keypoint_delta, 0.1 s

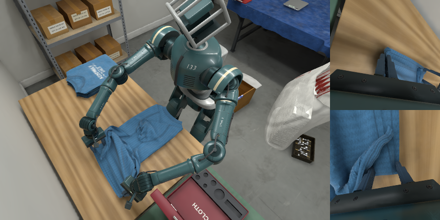R -372 1053 539, 2 100 -9, -76 -5 -65, 54. L -187 1019 281, -52 85 4, -68 -44 58, 4. Base. Camera 1871, 0 80 60, 100 0 0

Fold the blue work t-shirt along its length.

R500501500503499503496499497 L495504499494495495500499490 B500500500
